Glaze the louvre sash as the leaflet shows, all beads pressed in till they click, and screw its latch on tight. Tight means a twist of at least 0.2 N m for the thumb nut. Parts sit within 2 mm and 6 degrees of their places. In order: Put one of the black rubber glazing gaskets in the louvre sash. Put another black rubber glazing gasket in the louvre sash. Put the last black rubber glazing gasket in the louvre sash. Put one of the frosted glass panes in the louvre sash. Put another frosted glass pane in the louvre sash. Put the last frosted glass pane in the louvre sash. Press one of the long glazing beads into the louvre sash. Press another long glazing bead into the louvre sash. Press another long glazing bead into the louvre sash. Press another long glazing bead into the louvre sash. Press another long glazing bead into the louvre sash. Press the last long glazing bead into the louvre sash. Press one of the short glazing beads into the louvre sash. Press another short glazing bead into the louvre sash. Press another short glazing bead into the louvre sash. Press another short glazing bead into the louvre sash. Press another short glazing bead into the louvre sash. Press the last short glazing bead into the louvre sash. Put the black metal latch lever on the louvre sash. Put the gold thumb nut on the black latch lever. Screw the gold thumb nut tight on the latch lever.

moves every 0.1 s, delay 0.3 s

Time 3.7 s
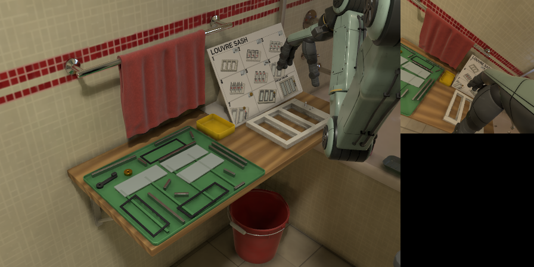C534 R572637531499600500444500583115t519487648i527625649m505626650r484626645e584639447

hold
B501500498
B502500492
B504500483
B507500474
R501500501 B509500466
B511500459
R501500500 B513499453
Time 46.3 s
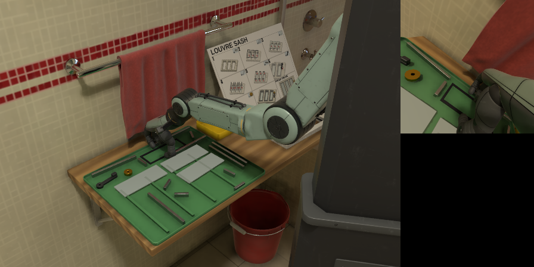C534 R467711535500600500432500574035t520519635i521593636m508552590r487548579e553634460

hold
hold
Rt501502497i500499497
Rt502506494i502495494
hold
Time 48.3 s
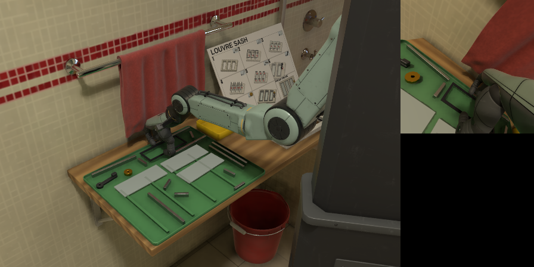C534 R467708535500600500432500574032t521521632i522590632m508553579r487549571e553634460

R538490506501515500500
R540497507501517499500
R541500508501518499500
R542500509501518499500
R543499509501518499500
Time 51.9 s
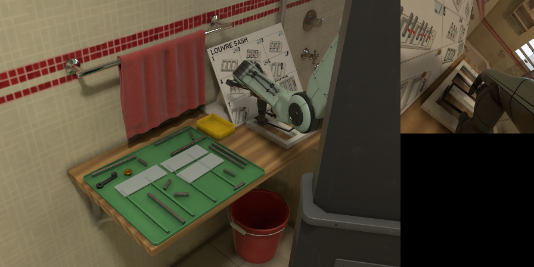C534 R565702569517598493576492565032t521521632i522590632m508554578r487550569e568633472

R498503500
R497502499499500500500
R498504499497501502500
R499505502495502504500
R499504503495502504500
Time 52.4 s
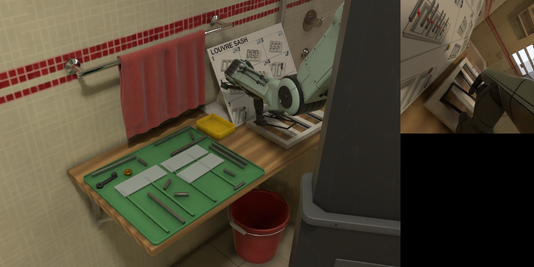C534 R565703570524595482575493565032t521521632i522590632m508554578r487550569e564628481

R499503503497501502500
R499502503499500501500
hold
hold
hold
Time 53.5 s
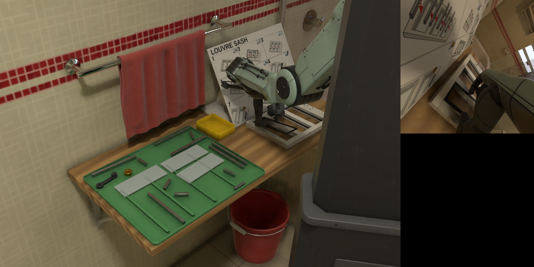C534 R564706570519595475577501564032t520521632i522590632m508554578r487550569e563624486

R500498499m500499508r500499507
R500490499500500501500m500500507r500499506
R500482499502499502500t501500500m500500505r500499504
R500484495505498504500r500500503
R500490489507496506500m500500502
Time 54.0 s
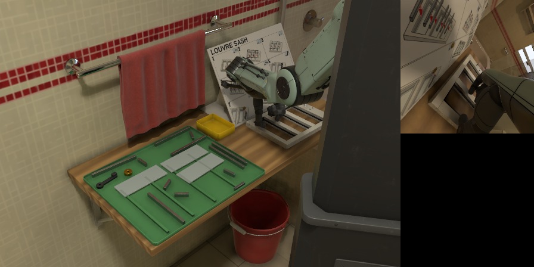C534 R564705570519595475577501564035t519519636i520594637m508552585r487549576e563624486

R500493486509495507500r500500501
R500493486510495508500
R500494487509495508500
R500495490508495507500
R500497492507496506500
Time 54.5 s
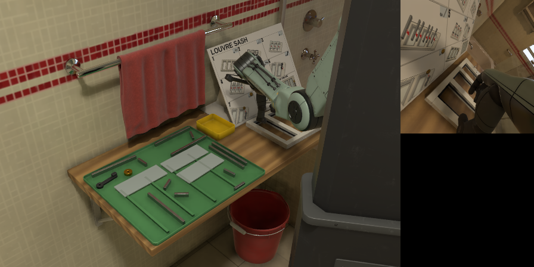C534 R563698566511599488573501569035t520519636i520594637m508552589r487548580e569633472

R500498494504498504500
R500499497502499502500
hold
hold
hold
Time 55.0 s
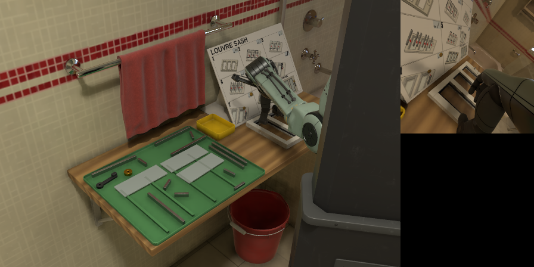C534 R563696562500600500568500573035t520519636i520594637m508552589r487548580e576640457

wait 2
Rt501497504i501504505m500500507
Rt502488510i503516511m499505526
Rt501478512i507525512m498531550
Rt499476507i507522506m500560550
Rt498482501i507509501m502565528
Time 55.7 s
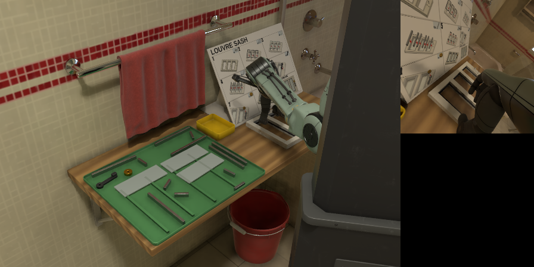C534 R563696562500600501568499574037t520518637i521595639m508552592r487548580e576640457

Rt500492500i504504499m502535507
Rt499496499m501517499
hold
hold
hold
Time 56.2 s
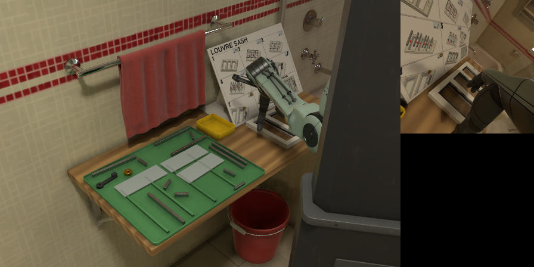C534 R563696562500600501568499574114t520488648i530623650m508619650r487548580e576640457

R489500492500495500500t500507501i500499500m500498500
R477500484500490500500t500510501i500495500m500494500
R467500477500486500500t500512501i500493500m500491500
R461500473500484501500t500511500i500493498m500490500
R458500472500483501500t500511500i500495498m500490500
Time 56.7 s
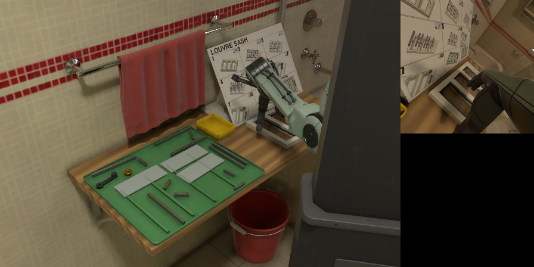C534 R561696561500600501566499575115t519489648i531623650m508625650r487548580e576640455

R457500473500482500500t500510500i500495499m500490500
R457501472499482500500t500507500i500493500m500490500
R457500471499482501500t500506500i500491500m500489500
R456500472500481501500i500495500m500495500
R456500472500481501500i500495500m500496500
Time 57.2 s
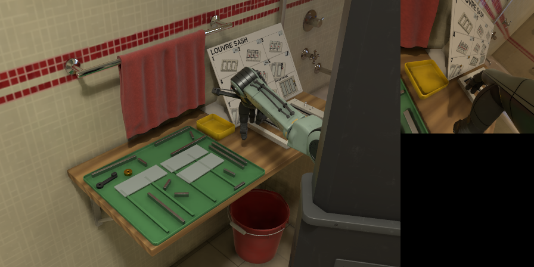C534 R540696547501600501540499592083t520508648i530610650m508610650r487548580e577642445

R456500471499482501500t500502500i500498500m500499500r500500499
R456501471499482501500t500506500i500497500m500497500r500500497
R456500471499482501500t500499500i501500500m501500500r500500501
R456499470499482501500t500498500i501499500r500500501
R455499471499482501500i500499500
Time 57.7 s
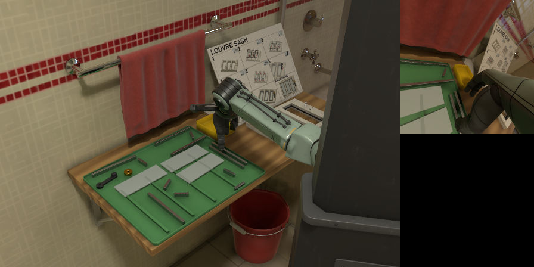C534 R516696532500600501507499600068t520514648i530600650m508600650r487548580e578643439

R455500472499482501500m499500500
R455500472499481501500
R455500473499481501500
R455500472499482501500
R456499472500482501500
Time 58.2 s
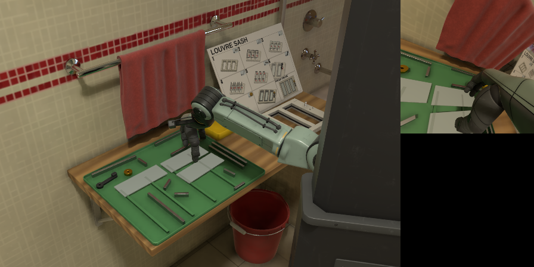C534 R492696516500600501473499596067t520514648i531599650m509599650r487548580e574643439

R458499473500483501500
R462501474499485501500
R471507480499488501500
R481513488499492501500
R491514495
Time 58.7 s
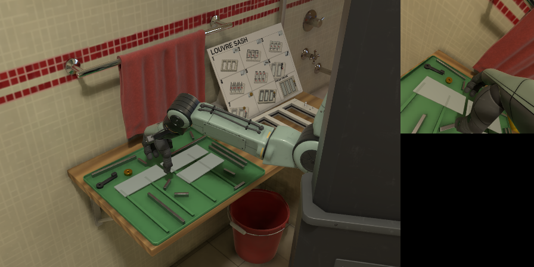C534 R468696500500600501442499581067t520514648i531599650m508599650r487548580e566641441

R497511499
R500506500
R501502501
hold
R500500500
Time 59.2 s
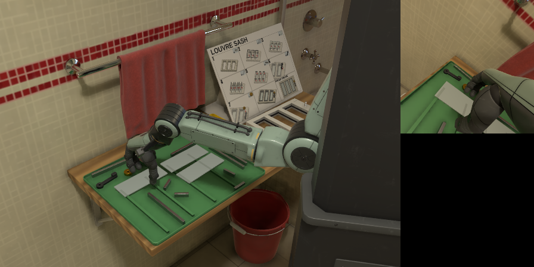C534 R458701494500600500432500574067t520514648i531599650m508599650r487548580e561640441

R500501500
R500505501
R500509501
R500508501
R500506501
